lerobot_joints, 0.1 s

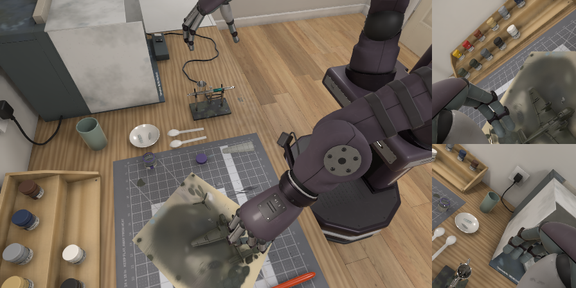R joints -49 23 -42 98 -18 31 20, 652 -185 236, 0 0 -100, 100 0 0, 114, tips 15 -24 137, 21 109 141, 4 109 141, -13 110 136, -28 111 118. L joints -6 28 -11 101 -58 22 49, 695 318 113, -3 8 -100, -99 -16 2, 47, tips 15 -6 140, 24 -68 141, 6 -68 141, -9 -32 70, -22 -32 62. Torso joints 405. Camera 827 453 634, -17 -57 -80, -97 26 2
{"right_j1.pos": -48.7, "right_j2.pos": 23.4, "right_j3.pos": -41.7, "right_j4.pos": 98.2, "right_j5.pos": -17.7, "right_j6.pos": 31.2, "right_j7.pos": 19.8, "right_grip.pos": 100, "right_thumb_x.pos": 15.0, "right_thumb_y.pos": -24.4, "right_thumb_z.pos": 137.4, "right_index_x.pos": 21.1, "right_index_y.pos": 109.2, "right_index_z.pos": 140.6, "right_middle_x.pos": 3.9, "right_middle_y.pos": 109.5, "right_middle_z.pos": 140.5, "right_ring_x.pos": -12.6, "right_ring_y.pos": 110.0, "right_ring_z.pos": 135.9, "right_little_x.pos": -28.1, "right_little_y.pos": 111.1, "right_little_z.pos": 118.2, "left_j1.pos": -5.9, "left_j2.pos": 28.2, "left_j3.pos": -10.8, "left_j4.pos": 100.8, "left_j5.pos": -58.4, "left_j6.pos": 22.4, "left_j7.pos": 48.6, "left_grip.pos": 41, "left_thumb_x.pos": 15.3, "left_thumb_y.pos": -6.1, "left_thumb_z.pos": 139.8, "left_index_x.pos": 24.0, "left_index_y.pos": -67.6, "left_index_z.pos": 140.9, "left_middle_x.pos": 5.8, "left_middle_y.pos": -67.9, "left_middle_z.pos": 140.7, "left_ring_x.pos": -8.7, "left_ring_y.pos": -32.2, "left_ring_z.pos": 70.4, "left_little_x.pos": -22.1, "left_little_y.pos": -31.8, "left_little_z.pos": 62.5, "t1.pos": 405.0}

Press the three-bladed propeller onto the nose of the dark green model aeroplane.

{"right_j1.pos": -48.7, "right_j2.pos": 23.3, "right_j3.pos": -41.7, "right_j4.pos": 98.2, "right_j5.pos": -17.7, "right_j6.pos": 31.3, "right_j7.pos": 19.8, "right_grip.pos": 100, "right_thumb_x.pos": 15.0, "right_thumb_y.pos": -24.3, "right_thumb_z.pos": 137.4, "right_index_x.pos": 21.1, "right_index_y.pos": 109.2, "right_index_z.pos": 140.6, "right_middle_x.pos": 3.9, "right_middle_y.pos": 109.5, "right_middle_z.pos": 140.5, "right_ring_x.pos": -12.6, "right_ring_y.pos": 110.0, "right_ring_z.pos": 135.9, "right_little_x.pos": -28.1, "right_little_y.pos": 111.1, "right_little_z.pos": 118.2, "left_j1.pos": -8.5, "left_j2.pos": 35.0, "left_j3.pos": -15.2, "left_j4.pos": 96.6, "left_j5.pos": -62.5, "left_j6.pos": 20.8, "left_j7.pos": 55.9, "left_grip.pos": 31, "left_thumb_x.pos": 15.3, "left_thumb_y.pos": -14.5, "left_thumb_z.pos": 139.8, "left_index_x.pos": 23.9, "left_index_y.pos": -63.7, "left_index_z.pos": 140.8, "left_middle_x.pos": 5.9, "left_middle_y.pos": -64.0, "left_middle_z.pos": 140.6, "left_ring_x.pos": -8.7, "left_ring_y.pos": -32.3, "left_ring_z.pos": 70.4, "left_little_x.pos": -21.9, "left_little_y.pos": -31.9, "left_little_z.pos": 62.8, "t1.pos": 405.1}
